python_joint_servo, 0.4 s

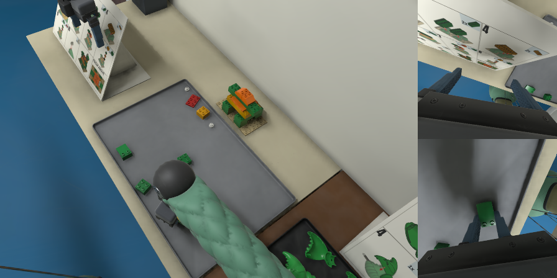R joints 67 41 -90 128 -114 89 -18, 537 -70 807, 0 0 -100, -97 -26 0, 30. L joints 67 73 -64 114 85 -97 39, 671 465 996, 0 0 -100, 0 -100 0, 110. Torso joints 665. Camera 383 -284 1594, 41 35 -84, 71 -70 5
right.servo_j([1.166, 0.714, -1.568, 2.230, -1.986, 1.549, -0.310])
right.gripper.move(0.030)
left.servo_j([1.171, 1.268, -1.109, 1.986, 1.491, -1.686, 0.686])
left.gripper.move(0.110)
torso.move(0.665)

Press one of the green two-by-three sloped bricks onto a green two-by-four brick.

right.servo_j([1.235, 0.679, -1.505, 2.137, -1.879, 1.581, -0.302])
right.gripper.move(0.021)
left.servo_j([1.171, 1.268, -1.109, 1.985, 1.491, -1.685, 0.685])
